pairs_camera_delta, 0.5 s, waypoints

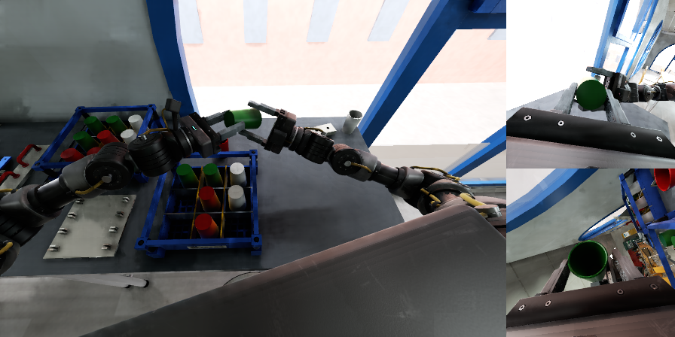R -15 -137 529, -92 -38 -4, -32 73 60, 76. L -51 -125 496, 79 -46 42, 62 64 -46, 48. Base. Head -17 54. Camera 1451, 0 -58 -81

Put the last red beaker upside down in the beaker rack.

R: position x=+36 y=+43 z=-21 rotation rx=+7.0 ry=+1.3 rz=-4.5 | L: position x=-48 y=+34 z=-16 rotation rx=-5.8 ry=-7.2 rz=+10.2 grip=-10 | base forward=+0 left=+0 turn_left=+0.0
